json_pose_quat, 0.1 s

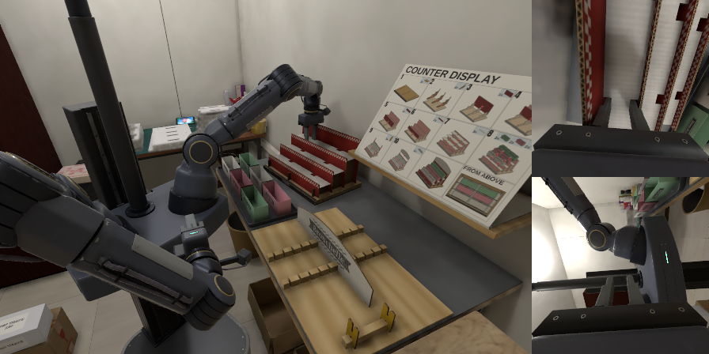R 278 2 190, -89 45 0, 0 1 -100, 22. L 117 749 143, 0 0 -100, -30 -96 0, 31. Base. Camera 759 -250 585, -60 64 -47, 74 67 -4
{"right": {"position": [0.278, 0.002, 0.190], "rotation": [0.604, -0.602, -0.371, 0.367], "gripper": 0.022}, "left": {"position": [0.117, 0.749, 0.143], "rotation": [0.000, 0.989, -0.149, 0.000], "gripper": 0.031}, "base": [0.000, 0.000, 0.000]}

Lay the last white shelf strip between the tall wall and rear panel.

{"left": {"position": [0.116, 0.750, 0.138], "gripper": 0.000}}
